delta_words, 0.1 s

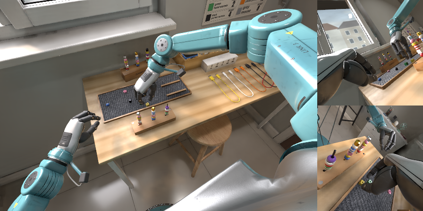R -50 482 389, 0 100 0, -83 0 -55, 9, tips 15 30 125, 16 63 126, 6 43 74. L -223 468 280, 32 59 74, 0 78 -62, 2, tips 15 -38 124, 21 -55 125, 4 -56 125. Base. Camera 523, 0 80 60, 100 0 0

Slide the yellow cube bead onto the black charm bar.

R down 6 near 1 tipaway 0 close 1t500500500i500500500m500500501 L right 0 close 1t500500500i500500500m500500500 B500500500
